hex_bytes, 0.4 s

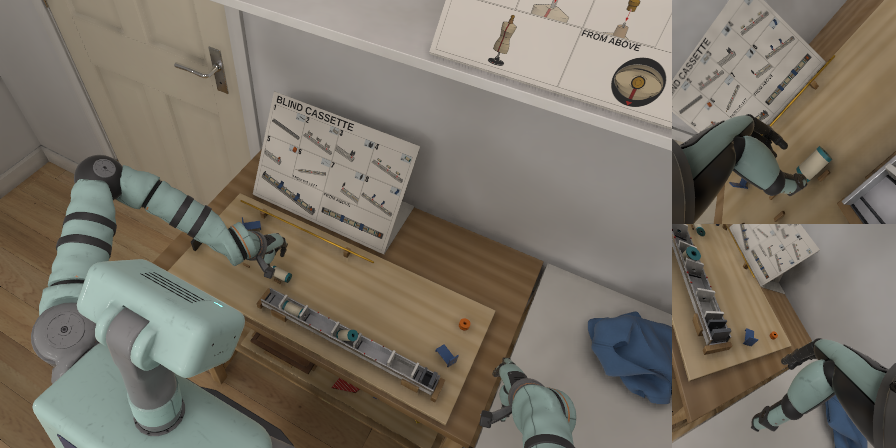R 315 986 373, 0 100 0, 9 0 100, 74, tips 13 -4 104, 17 81 107, 3 83 105. L -145 1053 725, 1 100 0, -50 0 -86, 26, tips 12 -13 104, 13 -66 105, 5 -37 62. Base. Camera 1128, 0 78 62, 100 0 0

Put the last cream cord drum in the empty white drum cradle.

8008008008008008001568008008008008008008008008008677E89647D97F67FAAD3800800800800800800800800800800800800
